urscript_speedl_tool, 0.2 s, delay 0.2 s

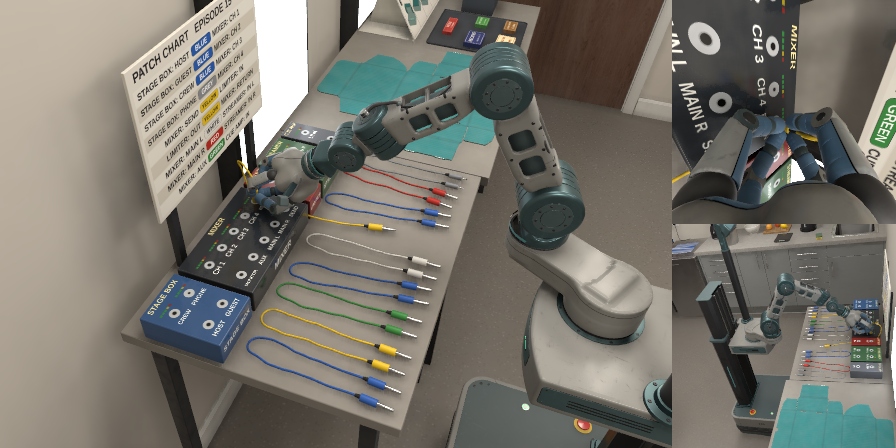R -146 824 971, -70 66 28, -19 -54 82, 9, tips 0 -11 155, 16 0 157, 0 17 157, -9 0 155. Base. Camera 1758, 1 68 73, 100 -2 0

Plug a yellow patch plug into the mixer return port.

speedl(in_tool([0.004, 0.004, -0.006, 0.00, 0.00, 0.00]), a=5)
rq_move(255)
set_thumb([0.000, 0.000, 0.000])
set_index([0.000, 0.000, 0.000])
set_middle([0.000, 0.000, 0.000])
set_ring([0.000, 0.000, 0.000])
set_base([0.000, 0.000, 0.00])
